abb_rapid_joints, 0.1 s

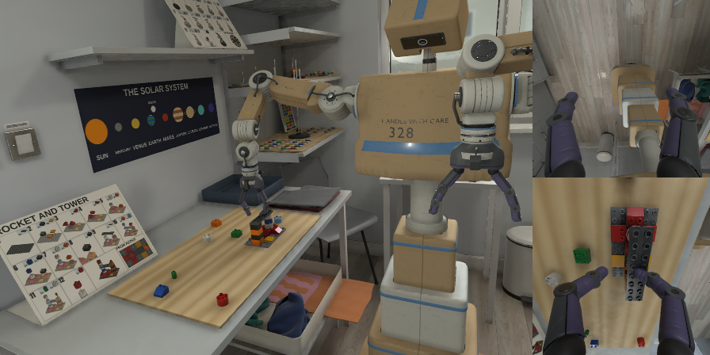R joints 31 111 -72 117 -47 1 8, 144 -564 111, 1 1 -100, -2 100 1, 36, tips 0 -28 146, 0 25 144. L joints 115 10 -101 91 -83 23 -100, 390 122 280, 0 0 -100, 0 -100 0, 126, tips 0 75 146, 0 -74 147. Torso joints 546. Base. Camera 1194 103 591, -83 -48 -27, -47 88 -10
T_ROB_R: MoveAbsJ [31.3,110.8,-71.6,116.6,-46.9,0.8,8.3], vmax, fine, tool0;
T_ROB_R: g_MoveTo 36.1;
T_ROB_R: Set_thumb [0.0,-27.8,145.8];
T_ROB_R: Set_index [0.0,24.9,143.7];
T_ROB_L: MoveAbsJ [114.6,10.2,-101.1,91.0,-82.9,23.3,-100.0], vmax, fine, tool0;
T_ROB_L: g_MoveTo 126.1;
T_ROB_L: Set_thumb [0.0,74.6,146.0];
T_ROB_L: Set_index [0.0,-74.1,146.5];
Set_torso [545.9];
Set_base [0.0,0.0,0.0];

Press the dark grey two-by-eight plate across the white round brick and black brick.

T_ROB_R: MoveAbsJ [30.9,109.5,-72.6,115.8,-46.0,-0.6,8.2], vmax, fine, tool0;
T_ROB_R: g_MoveTo 38.9;
T_ROB_R: Set_thumb [0.0,-28.0,145.9];
T_ROB_R: Set_index [0.0,27.2,146.1];
T_ROB_L: MoveAbsJ [114.6,9.9,-101.2,90.7,-82.9,23.5,-100.1], vmax, fine, tool0;
